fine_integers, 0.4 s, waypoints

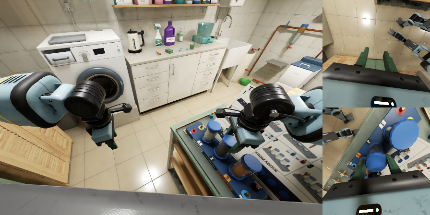R 360 -251 1010, 0 0 -100, 99 -11 0, 55. L 343 197 1015, 0 0 -100, -93 -37 0, 42. Base. Head 3 45. Camera 149 4 1396, 71 4 -71, 5 -100 0
36043,-25063,100973,23364,20966,26,5485,34279,19698,101500,-25965,17664,-31,4183,0,0,0,524,7845

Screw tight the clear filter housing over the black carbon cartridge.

36047,-24960,100980,29957,9364,8,4587,34280,19755,101468,-25967,17668,-37,4183,13,10,-1,520,7842
